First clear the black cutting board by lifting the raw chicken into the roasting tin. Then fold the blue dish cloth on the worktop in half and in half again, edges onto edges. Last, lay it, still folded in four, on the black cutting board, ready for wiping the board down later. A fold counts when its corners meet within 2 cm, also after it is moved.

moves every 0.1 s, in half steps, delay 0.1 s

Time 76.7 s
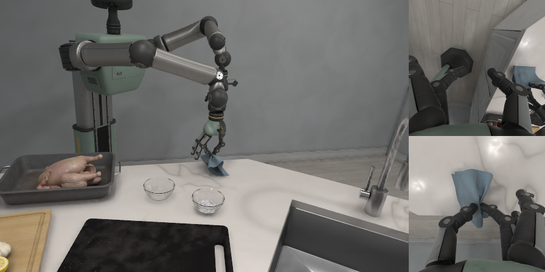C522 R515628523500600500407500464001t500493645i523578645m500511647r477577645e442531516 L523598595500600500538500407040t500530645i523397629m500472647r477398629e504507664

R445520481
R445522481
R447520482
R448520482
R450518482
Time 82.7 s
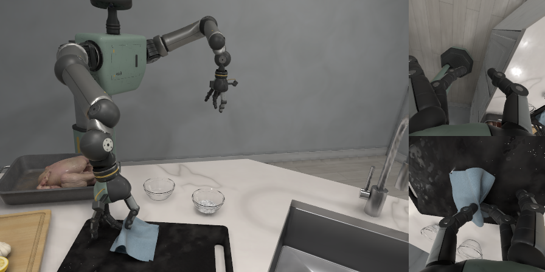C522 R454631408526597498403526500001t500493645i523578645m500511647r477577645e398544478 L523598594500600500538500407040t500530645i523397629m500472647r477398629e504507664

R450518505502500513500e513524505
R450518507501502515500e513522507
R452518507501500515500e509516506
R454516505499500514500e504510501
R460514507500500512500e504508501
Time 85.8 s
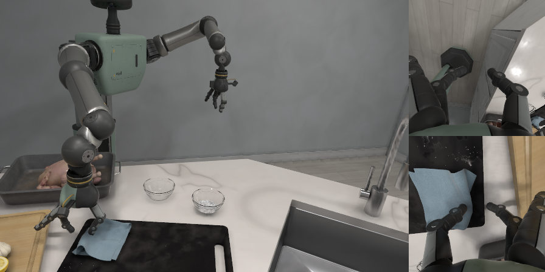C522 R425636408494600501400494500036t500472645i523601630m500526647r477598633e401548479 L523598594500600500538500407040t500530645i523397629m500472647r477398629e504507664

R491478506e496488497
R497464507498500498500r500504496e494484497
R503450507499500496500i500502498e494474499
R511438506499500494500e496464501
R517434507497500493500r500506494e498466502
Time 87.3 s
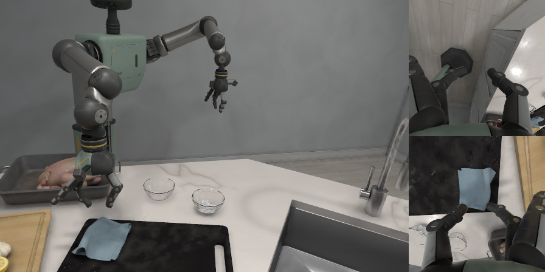C522 R439614409503600493400503500036t500472645i523601631m500526647r477598633e399533479 L523598594500600500538500407040t500530645i523397629m500472647r477398629e504507664

R502504523496500501500
R508510542489500502500r500504496
R513514560484500501500
R515518568482500501500
R520520575482500501500
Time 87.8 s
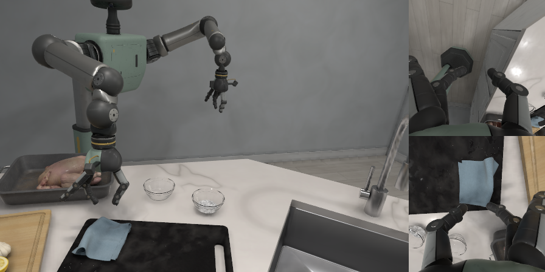C522 R442617419502598482400502500036t500472645i523601631m500526647r477598633e382530475 L523598594500600500538500407040t500530645i523397629m500472647r477398629e504507664

R523522580482500501500r500506494
R523522580481500502500
R520524577481500502500r500504496
R519524573481500502500r500504496e522496504
R516520566484500501500
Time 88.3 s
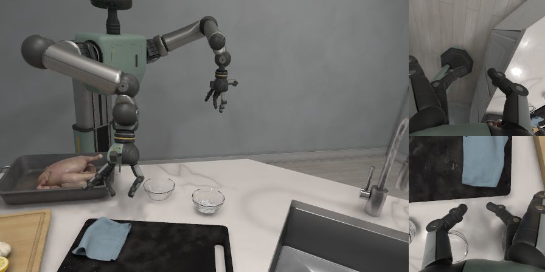C522 R448624439500593465400500500036t500472645i523601631m500526647r477598633e380531474 L523598594500600500538500407040t500530645i523397629m500472647r477398629e504507664

R514514556487500502500r500504496
R509512540492500500500
R504506521
hold
Rr500504496
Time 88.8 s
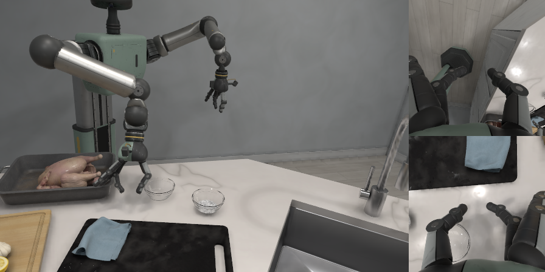C522 R451627447500591458400500500036t500472645i523601631m500526647r477598633e384531475 L523598594500600500538500407040t500530645i523397629m500472647r477398629e504507664

hold
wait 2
R500498502r500506494
R500498500
hold
Rr500504496
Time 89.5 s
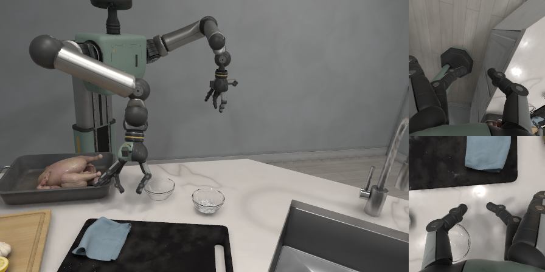C522 R451627447500591458400500500036t500472645i523601631m500526647r477599632e384531475 L523598594500600500538500407040t500530645i523397629m500472647r477398629e504507664

hold
hold
R491498482502500500500t500503500i500502498m500497500
R481496460506500501500t500504499i500501499m500494498r500503497
R471496439508500500500t500501500i500502498m500498500r500504496
R467496426510500500500t500502500i500502498m500497499
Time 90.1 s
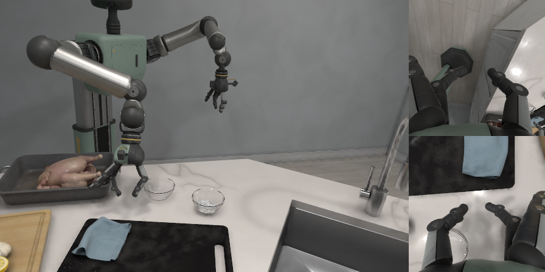C522 R447627439500592462400500500030t500475644i523600631m500522646r477598633e380532474 L523598595500600500538500407040t500530645i523397629m500472647r477398629e504507664

R465496420510500500500t500506499i500500499m500491498r500503498
R465494420510500500500t500501500i500502498m500499500r500505496
R466494422510500500500i500504496m500502501
R466496424510500500500i500503498
R466496422512500500500
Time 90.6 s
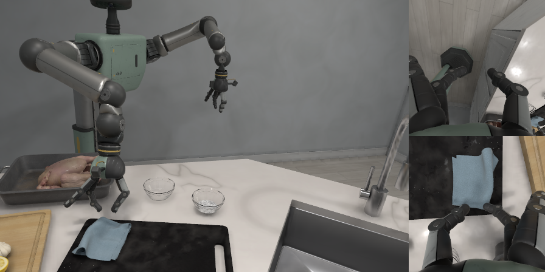C522 R438626416500596472400499500027t500476644i523599632m500521646r477601630e378534474 L523598594500600500538500407040t500530645i523397629m500472647r477398629e504507664

R468498425510500500500i500504496
R475506440506500499500i500502498
R482516456504500499500i500502498e553540508
R489526471e549548511
R493534484e545546511
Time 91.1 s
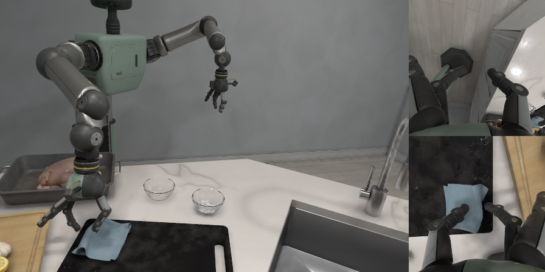C522 R432630401500598480400500499029t500476644i523602629m500522647r477602630e390542475 L523598594500600500538500407040t500530645i523397629m500472647r477398629e504506664

R496536491e542538512 Le497504493
R497532495e535536511
R498516498500500500500e527520509
Re519508508
hold
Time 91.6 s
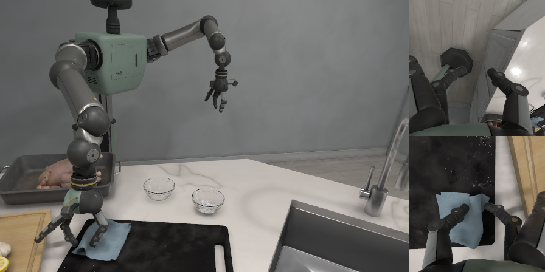C522 R432637398500598480400500499029t500476644i523603629m500522647r477602630e396548477 L523598594500600501538500407040t500530645i523397629m500472647r477398629e504507664

hold
hold
hold
R497498507
R496498509
hold
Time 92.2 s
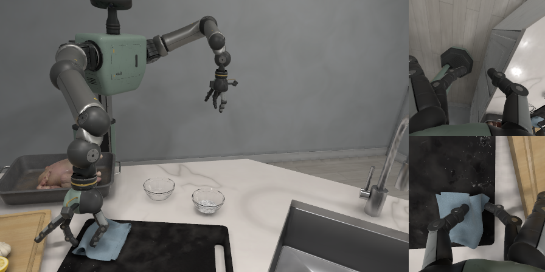C522 R432637399500598480400500500029t500476644i523603629m500522647r477602630e395548477 L523598594500600500538500407040t500530645i523397629m500472647r477398629e504507664

hold
hold
R499500506t500501501m500498500
R497502506t500504501m500495500
R497502506t500504500
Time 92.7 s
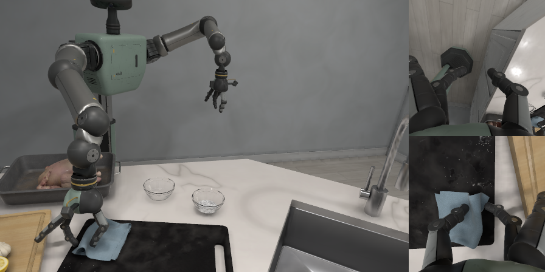C522 R432638399500598480400500500027t500477645i523603629m500521647r477602630e395548476 L523598594500600500538500407040t500530645i523397629m500472647r477398629e504507664

Rt500505500m500495500
Rt500506500m500495500
Rm500495500
Rt500505500m500495500
Rt500506500m500495500
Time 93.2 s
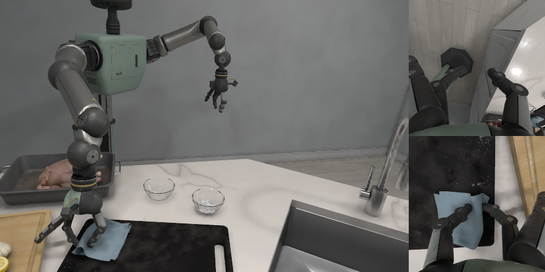C522 R431638399500598480400500500013t500483645i523603629m500514647r477602630e395548476 L523598594500600500538500407040t500530645i523397629m500472647r477398629e504507664

Rt500506500m500495500
Rt500505500m500494500
Rt500506500m500494500
Rt500506500m500494500
Rt500506499m500493499
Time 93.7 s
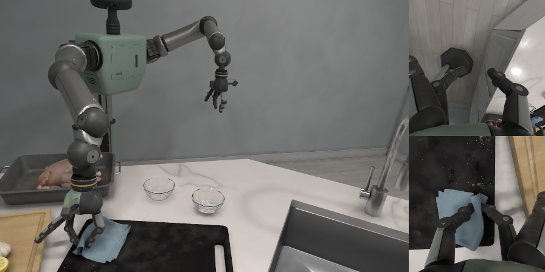C522 R431638399500598480400500500002t500489646i523603629m500509648r477602630e395548476 L523598594500600500538500407040t500530645i523397629m500472647r477398629e504507664

Rt500507499m500492499
Rt500506498i500499501m500492497
Rt500510496i500496504m500486494r500499501
Rt500514494i500494505m500481491r500495504
R499498506499500504500i500494505m500481491r500492507
R501500504498500508500i500494505
R503504505500502510500i500494505r500494505
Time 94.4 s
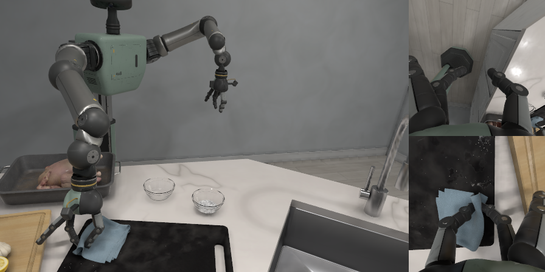C522 R432638399498598480400498500001t500490647i523597634m500508649r477596635e399550478 L523598594500600500538500407040t500530645i523397629m500472647r477398629e504507664

R507500505500500510500i500493505r500493505
R513496507498498508500r500495503
R507494505i500496503
R503496507i500495503
R501498506
